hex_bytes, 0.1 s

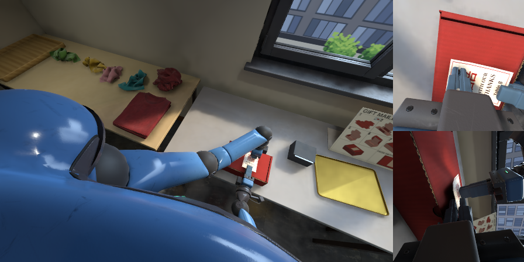R 285 794 259, 41 22 88, 9 -98 20, 7. L 333 798 335, 14 99 -6, -42 1 -91, 3. Base. Camera 1656, 0 85 53, 100 0 0

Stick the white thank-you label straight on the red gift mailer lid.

7F4801805800800800E93800800800800800800EE3800800800
